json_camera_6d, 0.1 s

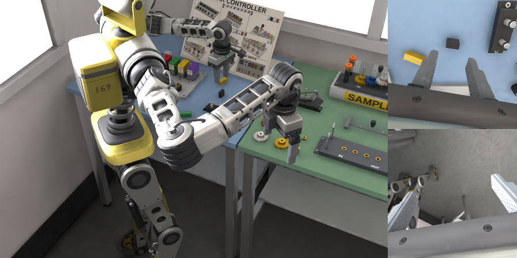R 219 39 1266, 4 75 67, 38 60 -70, 110. L 109 -204 1931, 3 75 67, -66 51 -54, 43. Base. Camera 1232, -4 -75 -67
{"right": {"position": [0.219, 0.039, 1.266], "rotation": [0.923, -0.282, 0.260, 0.381, 0.604, -0.700], "gripper": 0.110}, "left": {"position": [0.109, -0.204, 1.931], "rotation": [0.747, 0.424, -0.513, -0.664, 0.514, -0.542], "gripper": 0.043}, "base": [0.000, 0.000, 0.000]}

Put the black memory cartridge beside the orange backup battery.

{"right": {"position": [0.219, 0.039, 1.266], "rotation": [0.924, -0.282, 0.260, 0.381, 0.604, -0.700], "gripper": 0.110}, "left": {"position": [0.109, -0.201, 1.933], "rotation": [0.751, 0.420, -0.510, -0.660, 0.517, -0.545], "gripper": 0.043}, "base": [0.000, 0.000, 0.000]}
